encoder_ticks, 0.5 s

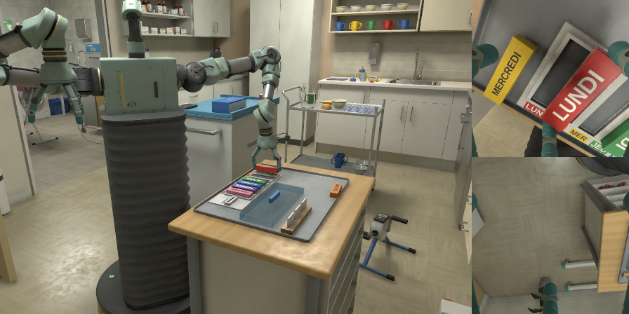R joints 104 53 -71 121 -123 143 107, 374 -253 392, 0 0 -100, 0 100 0, 142, tips 0 -82 147, 71 41 147, -71 41 147. L joints 30 106 -87 131 -144 60 38, 131 536 65, -9 19 -98, 98 17 -6, 116, tips 0 68 146, 54 -32 147, -58 -35 146. Torso joints 370. Base. Camera 1453 -160 584, -88 35 -31, 37 93 0
3227,2653,1239,3426,653,3676,3269,142,0,-82,147,71,41,147,-71,41,147,2390,3259,1063,3533,406,2730,2480,116,0,68,146,54,-32,147,-58,-35,146,370,0,0,2048

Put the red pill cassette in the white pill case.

3227,2653,1239,3426,653,3676,3269,142,0,-82,147,71,41,147,-71,41,147,2388,3258,994,3511,360,2661,2541,101,0,65,147,54,-32,147,-55,-31,147,370,0,0,2048
